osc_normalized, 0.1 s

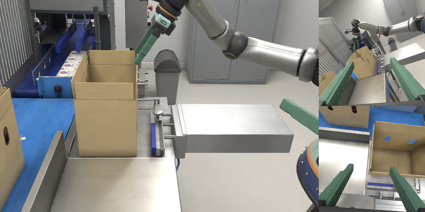R 596 -315 365, 53 -2 -85, 0 -100 2, 80. L 320 175 440, 19 -98 -9, -91 -14 -39, 80. Camera 580 612 685, -5 -88 -47, -100 4 3

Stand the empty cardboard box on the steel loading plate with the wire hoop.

done
